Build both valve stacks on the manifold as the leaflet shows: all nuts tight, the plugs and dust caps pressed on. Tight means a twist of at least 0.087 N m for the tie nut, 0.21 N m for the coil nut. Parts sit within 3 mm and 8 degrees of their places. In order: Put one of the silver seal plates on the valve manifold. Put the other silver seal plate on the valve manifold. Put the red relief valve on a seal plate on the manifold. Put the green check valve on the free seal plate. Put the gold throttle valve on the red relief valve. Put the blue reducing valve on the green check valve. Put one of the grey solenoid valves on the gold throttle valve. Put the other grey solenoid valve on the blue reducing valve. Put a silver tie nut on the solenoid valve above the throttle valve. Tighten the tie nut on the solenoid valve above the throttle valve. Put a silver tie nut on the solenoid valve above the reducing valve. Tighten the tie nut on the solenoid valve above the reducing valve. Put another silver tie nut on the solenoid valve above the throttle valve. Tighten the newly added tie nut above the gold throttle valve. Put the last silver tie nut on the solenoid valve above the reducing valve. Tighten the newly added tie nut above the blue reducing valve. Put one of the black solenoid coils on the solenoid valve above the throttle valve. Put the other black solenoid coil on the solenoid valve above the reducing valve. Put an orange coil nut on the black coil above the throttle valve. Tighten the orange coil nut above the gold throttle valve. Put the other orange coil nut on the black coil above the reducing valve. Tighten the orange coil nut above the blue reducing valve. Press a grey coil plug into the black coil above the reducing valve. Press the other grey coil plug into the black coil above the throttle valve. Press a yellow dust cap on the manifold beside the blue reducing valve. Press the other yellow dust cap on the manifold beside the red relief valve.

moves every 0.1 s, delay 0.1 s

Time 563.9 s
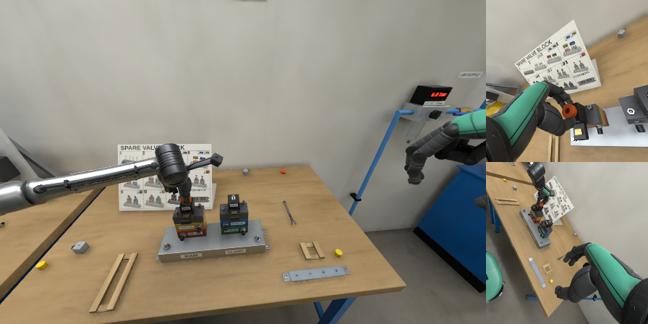C532 R575538296501600500441500580054t515513624i524581625m506581625r490540566l479539560e628546229 L455595349500600501534501406024t515472624i524434625m506433625r490458558l478459553e395542273

L500499500501523500500t503470488i497515495m500514494
L500499500500522499500
L499499500500522499500t504468487i498516495m500515494r500500499l500500499
L499499500500523499500
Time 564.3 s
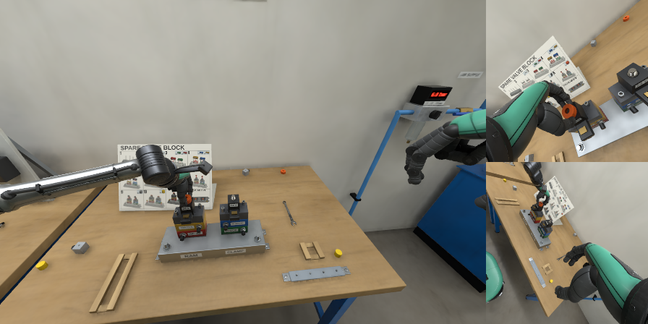C532 R575538296501600500441500580054t515513624i524581625m506581625r490540566l479539560e628546229 L455595349500600501502501400024t515472624i524434625m506433625r490457558l478459552e390542268

L500499500500523500500t504466485i498517494m499516493r500500499
L500499500500523500500e494497493
L500499500500523500500t504465485i497518494m499517493r500499499
L500499501500523499500
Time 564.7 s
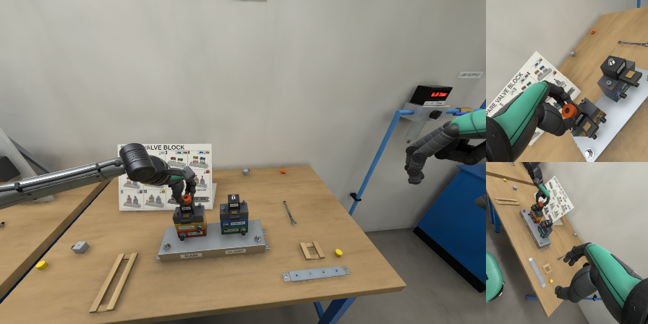C532 R575538296501600500441500580054t515513624i524581625m506581625r490540566l479539560e628546229 L455595349500600501469501405023t515471624i525434625m505433625r490457557l478459552e387541265

L500499501500523499500
L500499500500523499500
L501499500500523500500
L501499500500523500500
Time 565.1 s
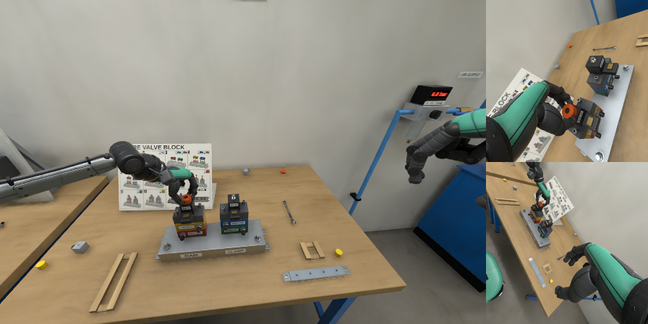C532 R575538296501600500441500580054t515513624i524581625m506581625r490540566l479539560e628546229 L455595349501600501440501420023t515472624i525434625m505434625r490457556l478459552e387543264

L501499500500523500500
L501499500500524499500e505504505
L501498500500524499500
L501498500500523500500
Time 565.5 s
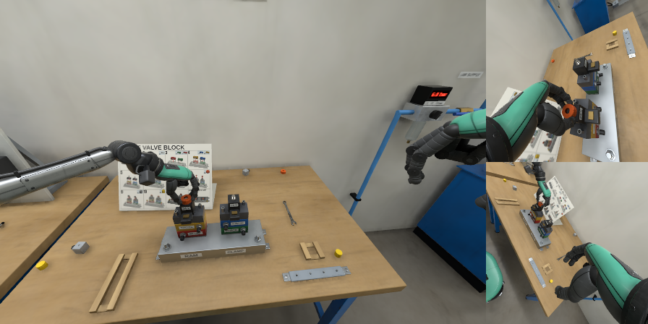C532 R575538296501600500441500580054t515513624i524581625m506581625r490540566l479539560e628546229 L455596349501600500417501444023t515472624i524434625m505434625r490457556l478459552e389545266

L501498500501523500500
L501498500501523500500
L501498500500523500500
L501498500500524500500
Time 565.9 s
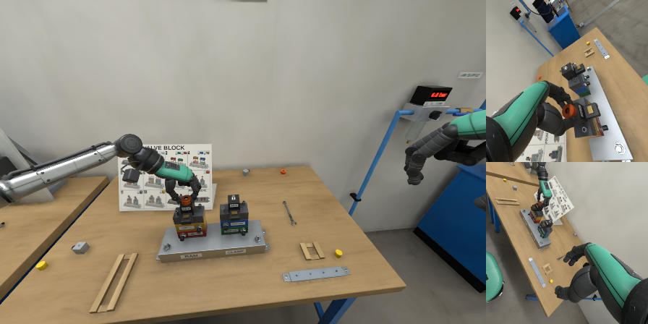C532 R575538296501600500441500580054t515513624i524581625m506581625r490540566l479539560e628546229 L455596349501600500404501474023t515472624i525434625m505434625r490457556l478459552e394548271

L502498500500524500500e517499516
L502498500500523500500
L501497500500523500500
L501497500500523500500
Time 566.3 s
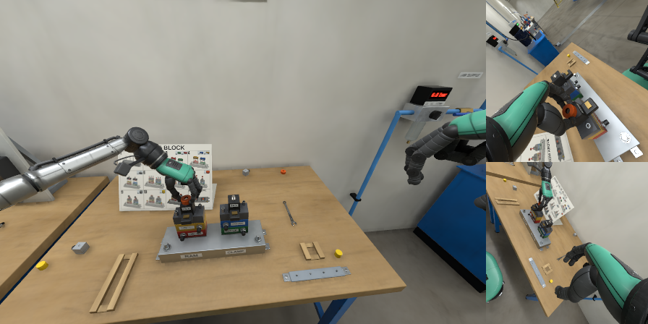C532 R575538296501600500441500580054t515513624i524581625m506581625r490540566l479539560e628546229 L455596349502600500400502507023t515472624i525434625m505434625r490457556l478459552e401548277

L502497500500516500500
hold
hold
L500499499
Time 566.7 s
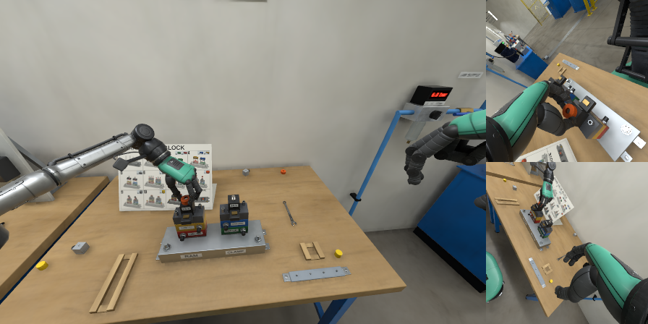C532 R575538296501600500441500580054t515513624i524581625m506581625r490540566l479539560e628546229 L455596349502600500402502521023t515472624i525434625m505434625r490457556l478459552e405548280

hold
hold
hold
L500500500
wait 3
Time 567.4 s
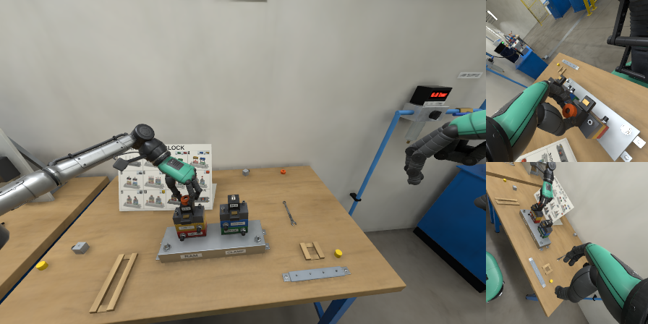C532 R575538296501600500441500580054t515513624i524581625m506581625r490540566l479539560e628546229 L454596349501600500402501521023t515472624i525434625m505434625r490457556l478459552e404548280

hold
Lt502480493i498511497m501509496
Lt500498500i500501500m500501500
Lt500501500i500499500m500499500
Lt500501500i500498500m499499500
Lt500501500i500498500m500498500
Lt500502500i500498500m500498500
Lt500508500i499492500m500492500r500501502l500501502
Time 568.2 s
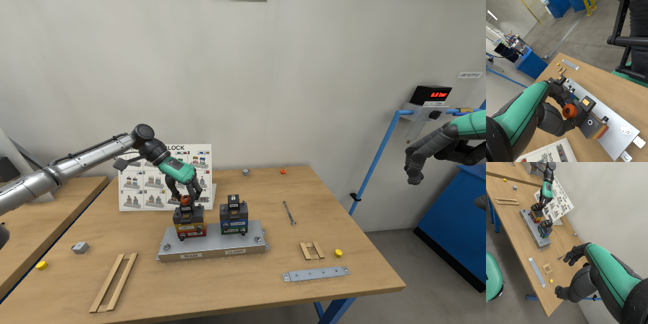C532 R575538296501600500441500580054t515513624i524581625m506581625r490540566l479539560e628546229 L454596349502600500402502521029t515475624i525431625m505431625r490457556l478459552e404548280

Lt500509500i499489500m501492500r500502505l500501504
Lt500506500i499489500m501495500r500501503l500501503
Li499497500r500503504l501502503
Li500502500r500502504l501502503
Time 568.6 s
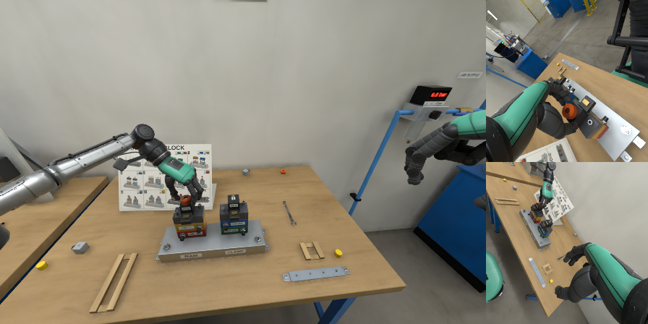C532 R575538296501600500441500580054t515513624i524581625m506581625r490540566l479539560e628546229 L454596349502600500402502521046t515483624i524420626m506424625r490458560l478460555e404548280

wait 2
Li500501500r500500502l500500501
hold
Ll500499501
Lr500499501
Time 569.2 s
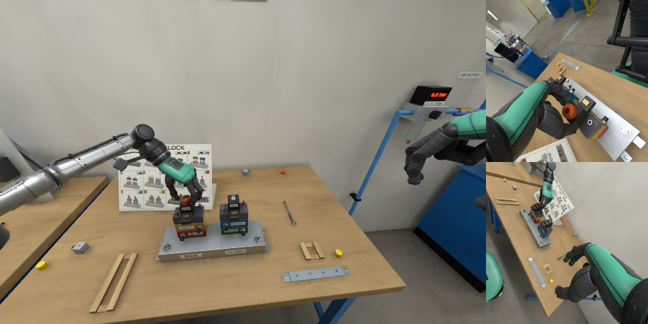C532 R575538296501600500441500580054t515513624i524581625m506581625r490540566l479539560e628546229 L454596349502600500402502521044t515483624i524423626m506424625r490461565l478462558e404548280

L500499499500497500500l501499501
L501497499500492500500
L501497500500484500500
L501498500499476501500
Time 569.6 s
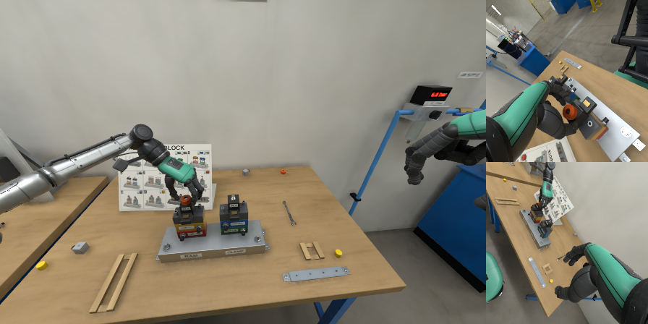C532 R575538296501600500441500580054t515513624i524581625m506581625r490540566l479539560e628546229 L455595349501600500400501509044t515483624i524423626m506424625r490460566l479461559e401548278

L500500499499468501500
L500500499500460500500e472494475
L500499499500455500500
L501498499500454500500
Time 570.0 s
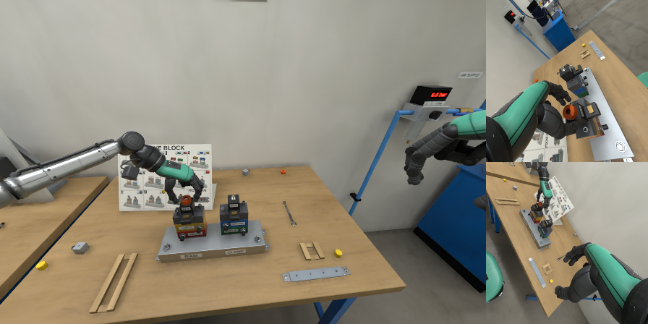C532 R575538296501600500441500580054t515513624i524581625m506581625r490540566l479539560e628546229 L455595349501600500410500456044t515483624i524423626m506424625r490460566l479461559e391546269

L501500499500454500500
L501499500500454500500
L501499500500454500500e497497497
L501499500500453500500
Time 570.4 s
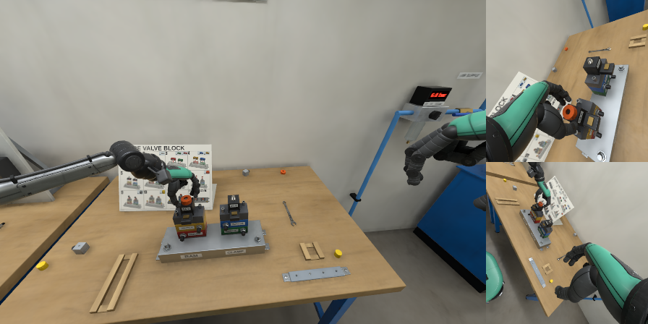C532 R575538296501600500441500580054t515513624i524581625m506581625r490540566l479539560e628546229 L455595349501600500455500411044t515483624i524423626m506424625r490460566l479461559e387543264

L500500500500451500500
L500499501500450501500
L500500500500450501500
L501499500500451501500
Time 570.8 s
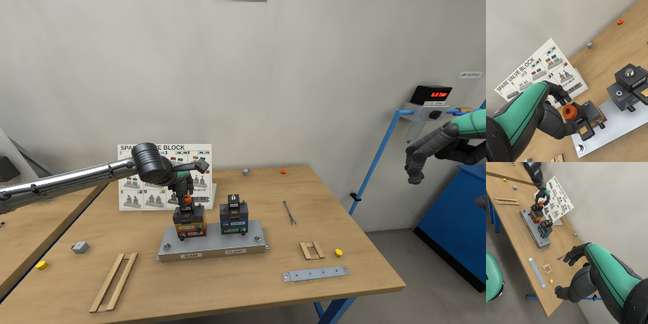C532 R575538296501600500441500580054t515513624i524581625m506581625r490540566l479539560e628546229 L456595349502600501523500403044t515483624i524423626m506424625r490460566l479461559e393543271

L501500500500452502500e533496529
L501500500499455502500
L500499500499460501500
L500500499499467501500e527502517
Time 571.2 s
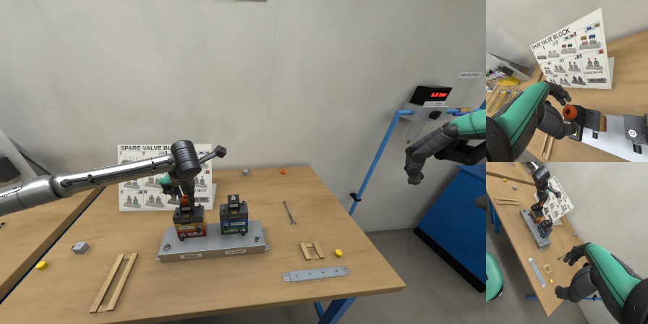C532 R575538296501600500441500580054t515513624i524581625m506581625r490540566l479539560e628546229 L456595349501600502576501436044t515483624i524423626m506424625r490460566l479461559e405544281

L500500499499475501500
L500500499499484501500e516497509
L500500499499491500500t500497500i500504500m500503500
L500499500499496500500t500491500i500510500m500509500
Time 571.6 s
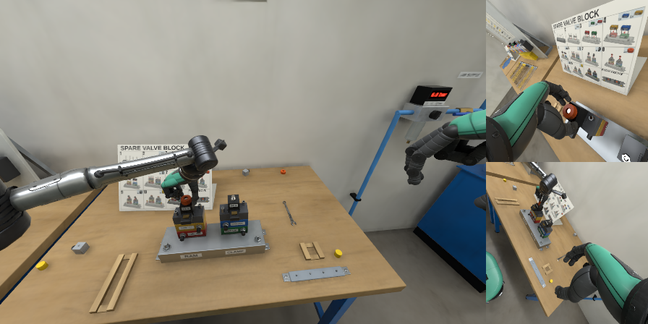C532 R575538296501600500441500580054t515513624i524581625m506581625r490540566l479539560e628546229 L456595349500600502591501458043t515482624i524424626m506424625r490460566l479461559e412543285

Lt500488500i500513500m500512500
Lt500489500i500508500m500511500
Lt500501499i500501499m500501499
Lt501491497i499506498m500504497r500500499l500500499
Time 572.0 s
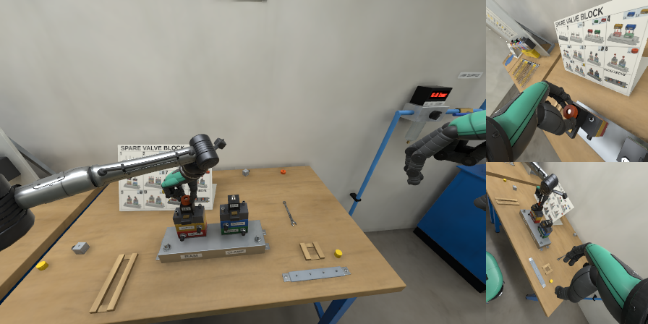C532 R575538296501600500441500580054t515513624i524581625m506581625r490540566l479539560e628546229 L456595349500600501591500459026t515474625i524433626m506432626r490460566l479461559e412543285

Lt503476491i498512495m500511494r500500497l500500497
Lt504466486i497518494m500517493
L501499499t504468487i497518494r500500497
Lt504468487i497519494m499518493r500500497l501499498
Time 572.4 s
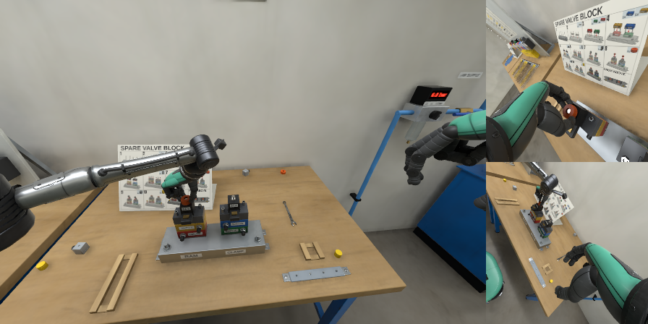C532 R575538296501600500441500580054t515513624i524581625m506581625r490540566l479539560e628546229 L456595349500600501591500459023t515471623i524433625m507432625r490460563l479461557e412543285

Ll501499498
Lr500500497l500499498
Lr500500497l500500498
hold
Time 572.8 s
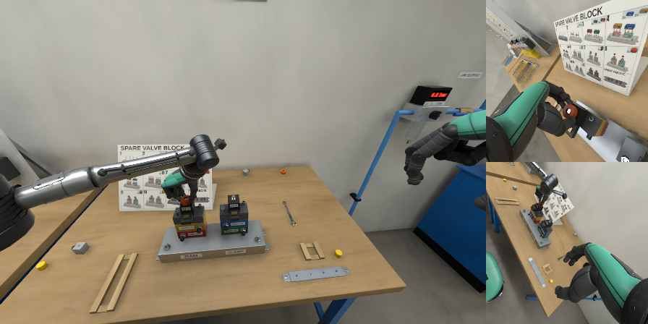C532 R575538296501600500441500580054t515513624i524581625m506581625r490540566l479539560e628546229 L456595349500600501591500459023t515471623i524433625m505433625r490460560l479460554e412543285

Lt504468486r500499497l500499498
L500499499500501500500
L500500499500506501500
L500501499500512501500r499499499l500499499
L499501499500518500500e485495492
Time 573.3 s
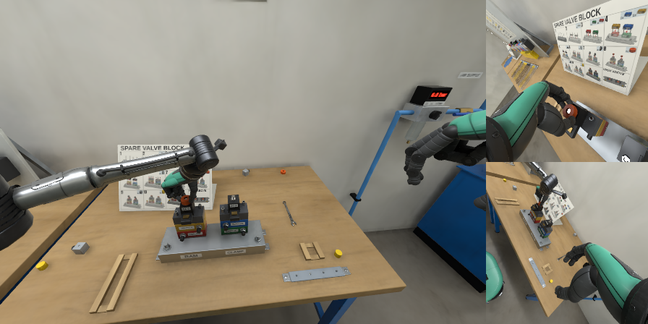C532 R575538296501600500441500580054t515513624i524581625m506581625r490540566l479539560e628546229 L456595349499600501588501453022t515471623i524433625m505433625r490459557l479459552e411543284

L499501500500522500500
L499501500500523500500i497520493r500499499
L500501500500523499500
L500501500500523499500
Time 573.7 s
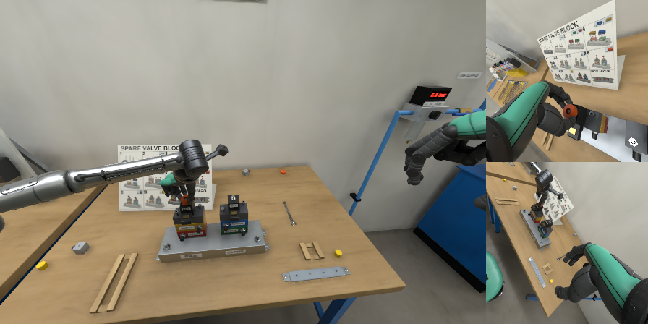C532 R575538296501600500441500580054t515513624i524581625m506581625r490540566l479539560e628547229 L455595349499600501570502429022t516471623i524433625m505433625r490458556l478458551e403541280

L500501500500523500500
L499501500500523500500e484497487
L499501500500523499500
L500501500500523499500t501468486
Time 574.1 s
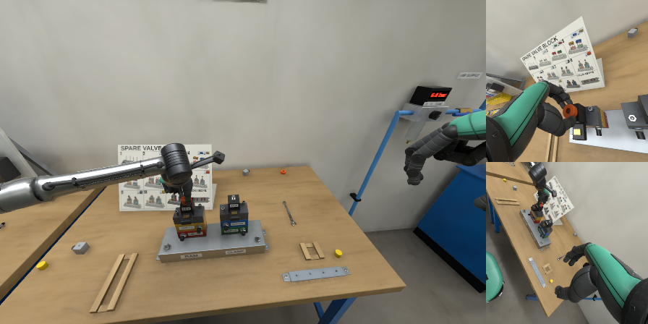C532 R575538296501600500441500580054t515513624i524581625m506581625r490540566l479539560e628546229 L455595349500600501543501410022t516471623i524433625m505434625r490458556l478458551e396541274

L500502500500522500500
L500501501500522500500
L500501501500523500500
L500501500500523499500e489498488
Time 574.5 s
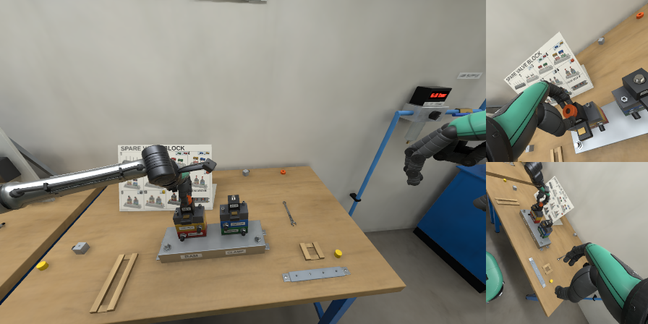C532 R575539296501600500441500580054t515513624i524581625m506581625r490540566l479539560e628547229 L455595349500600501512501401022t515471623i524434625m505434625r490458556l478458551e391541269

L499501500500523499500
L500501501500523499500
L501501500500522500500
L502501500500517500500t496467486m501514494
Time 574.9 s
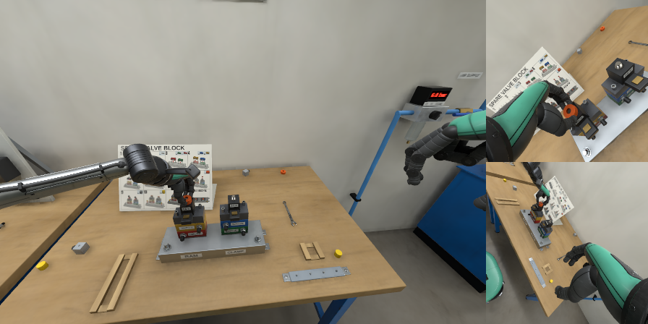C532 R575538296501600500441500580054t515513624i524581625m506581625r490540566l479539560e628546229 L455595349501600501480502402022t521471623i523434625m504436624r490458556l478458551e388541265

L502501500500512499500
L501500500500498500500t491467486
hold
Lt489467485m501512494
